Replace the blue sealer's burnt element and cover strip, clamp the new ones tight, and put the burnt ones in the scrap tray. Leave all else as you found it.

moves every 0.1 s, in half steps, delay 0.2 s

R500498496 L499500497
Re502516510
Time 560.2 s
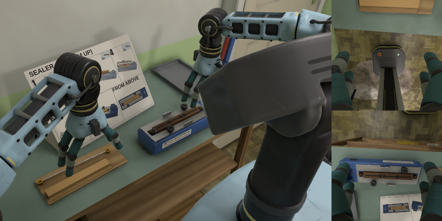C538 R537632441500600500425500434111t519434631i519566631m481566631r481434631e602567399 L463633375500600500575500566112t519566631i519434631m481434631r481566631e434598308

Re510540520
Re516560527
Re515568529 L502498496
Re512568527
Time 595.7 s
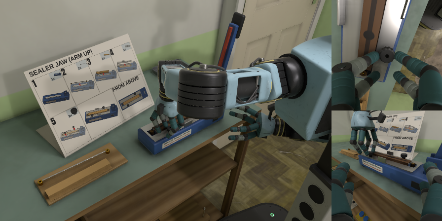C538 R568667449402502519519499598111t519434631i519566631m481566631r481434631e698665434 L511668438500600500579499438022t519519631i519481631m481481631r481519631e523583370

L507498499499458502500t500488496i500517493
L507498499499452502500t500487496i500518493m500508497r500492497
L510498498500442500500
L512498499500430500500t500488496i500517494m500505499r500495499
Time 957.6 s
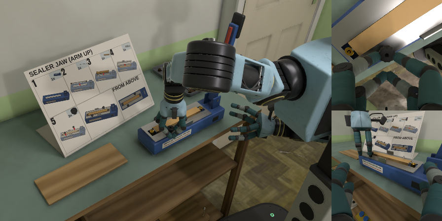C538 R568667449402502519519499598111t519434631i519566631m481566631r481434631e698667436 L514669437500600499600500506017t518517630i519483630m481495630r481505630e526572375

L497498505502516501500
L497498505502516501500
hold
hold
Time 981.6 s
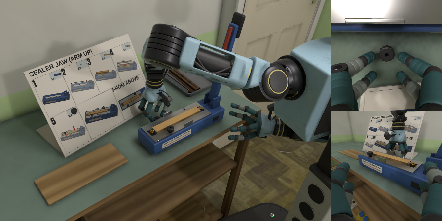C538 R568667450402502519519499598111t519434631i519566631m481566631r481434631e698667436 L499683476500600500421500439032t518524631i519476631m481476631r481524631e507582415

hold
hold
L504500495
L507500494
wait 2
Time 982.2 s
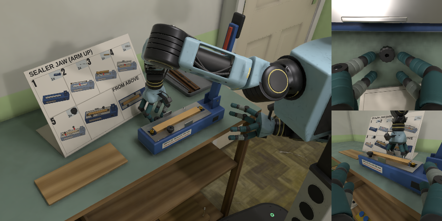C538 R568667450402502519519499598111t519434631i519566631m481566631r481434631e698667436 L499684476500600500421500439032t518524631i519476631m481476631r481524631e507583416

hold
hold
Lt500495500i500510500m500510500r500490500
hold
Lt500495500i500504500m500505500r500495500
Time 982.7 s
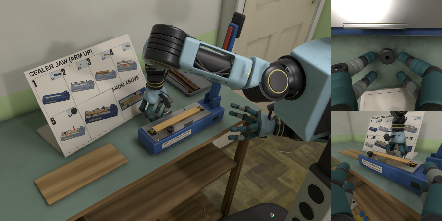C538 R568667450402502519519499598111t519434631i519566631m481566631r481434631e698667436 L500684476500600500421500439032t518524631i519476631m481476631r481524631e507583415

Li500501500m500504500r500496500
Lt500494498i500508497m500507497r500493497
Lt500490496i500517493m500515494r500485494
Lt500486494i500524489m500520490r500480490
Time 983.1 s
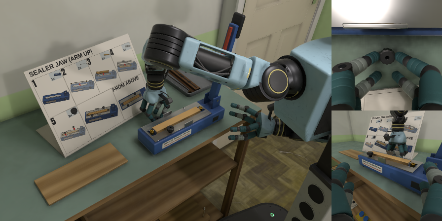C538 R568667450402502519519499598111t519434631i519566631m481566631r481434631e698667436 L500684476500600500421500439022t518519631i519481631m481484631r481516631e507583415

Li500522490m500515492r500485492
Lt500486495i500523490m500511495r500488495
Lr500489495
hold
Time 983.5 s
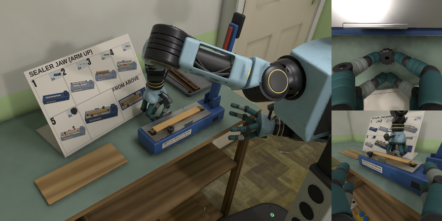C538 R568667450402502519519499598111t519434631i519566631m481566631r481434631e698667436 L500684476500600500421500439018t518518630i519483630m481494627r481505627e507583415

hold
L501482498
L500466500
L501452503
L503444503500498500500
L511438505500494500500
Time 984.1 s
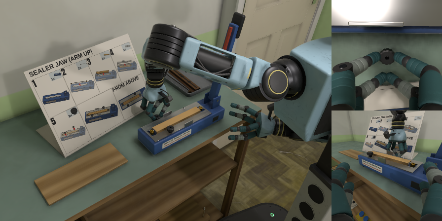C538 R568667450402502519519499598111t519434631i519566631m481566631r481434631e698667436 L499681476500600500421500439018t518518630i519483630m481494627r481505627e507582414

L519436507500492500500
L528440506499490502500e509480486
L536446508498490499500
L546456506498486499500
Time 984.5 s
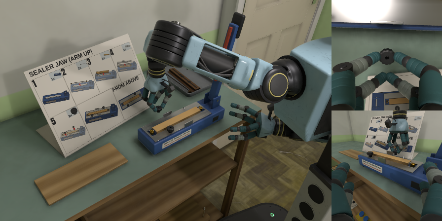C538 R568667450402502519519499598111t519434631i519566631m481566631r481434631e698667436 L501671477500600501423500436018t518518630i519483630m481494627r481505627e509578411

L557466506500484500500
L565476504500484500500
L567482503500484500500
L566488495500484500500
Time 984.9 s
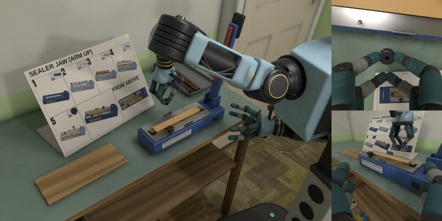C538 R568667449402502519519499598111t519434631i519566631m481566631r481434631e698666436 L509663478499600500429500430018t518518630i519483630m481494627r481505627e510575410

L561496491500484500500
L552510489501488498500
L540520490499492497500
L523518493
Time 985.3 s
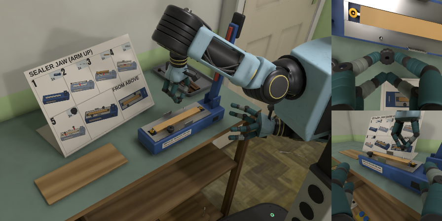C538 R568667450402502519519499598111t519434631i519566631m481566631r481434631e698666435 L519662478499600500435499424018t518518630i519483630m481494627r481505627e512570411

hold
hold
hold
hold
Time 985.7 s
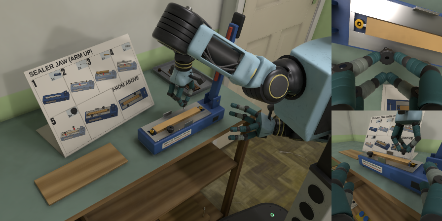C538 R568667450402502519519499598111t519434631i519566631m481566631r481434631e698667436 L523665477500600500437500422018t518518630i519483630m481494627r481505627e513570412

L504500500
L506502501
L506504501
L506504501
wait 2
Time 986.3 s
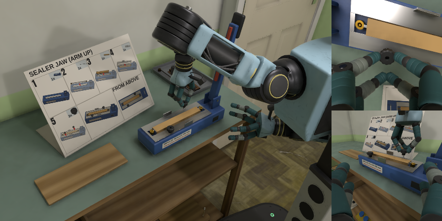C538 R568667450402502519519499598111t519434631i519566631m481566631r481434631e698667436 L523665477500600500437500422018t518518630i519483630m481494627r481505627e513570413

L503500499
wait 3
L502500501
L502502501
hold
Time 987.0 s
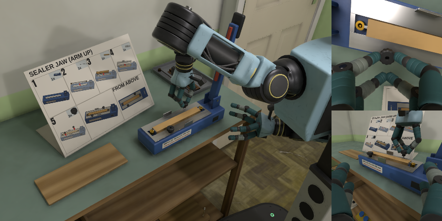C538 R568667450402502519519499598111t519434631i519566631m481566631r481434631e698667436 L524666477500600500437500422018t518518630i519483630m481494627r481505627e513570413

L503502499
L501502498
L501504498
L501504498
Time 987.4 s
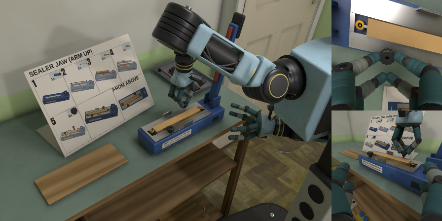C538 R568667450402502519519499598111t519434631i519566631m481566631r481434631e698667436 L524666477500600500437500422018t518518630i519483630m481494627r481505627e513570414

L503504499
hold
L504502500
L504502500
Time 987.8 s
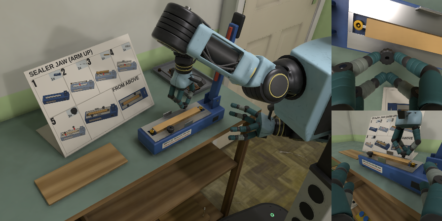C538 R568667450402502519519499598111t519434631i519566631m481566631r481434631e698667436 L524667477500600500437500422018t518518630i519483630m481494627r481505627e512570414

hold
L503502499
hold
L503502499
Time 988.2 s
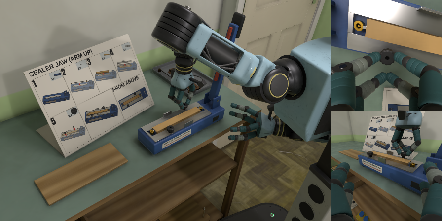C538 R568667450402502519519499598111t519434631i519566631m481566631r481434631e698667436 L524668477500600500437500422018t518518630i519483630m481494627r481505627e512570415

L503498499
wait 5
L504498500500514500500
L507498503500530500500
L509500504500542500500
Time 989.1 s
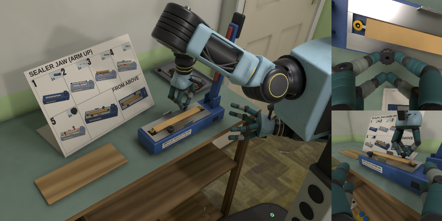C538 R568667450402502519519499598111t519434631i519566631m481566631r481434631e698667436 L524668477500600500437500422018t518518630i519484630m481494627r481505627e512570415

L509498504502548501500
L511498505502556501500
L511498505500562500500
L514500504500568500500
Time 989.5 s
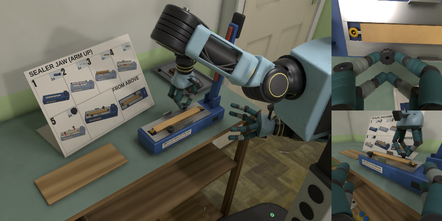C538 R568667450402502519519499598111t519434631i519566631m481566631r481434631e698666436 L524668478500600500420500440018t518518630i519484630m481494627r481505627e512571415

L514500504500570500500
L514500502500574500500
L514500502500578500500
L515500500500580500500
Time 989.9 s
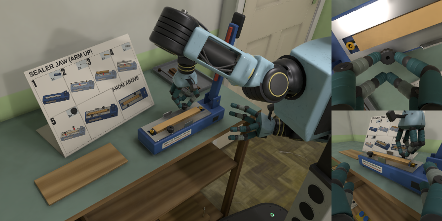C538 R568667449402502519519499598111t519434631i519566631m481566631r481434631e698666436 L526668478500600500403500475018t519518631i519484630m481494627r481505627e511573415

L516500499500582500500
L515500496500582500500
L515500496500582500500
L514500493500582500500
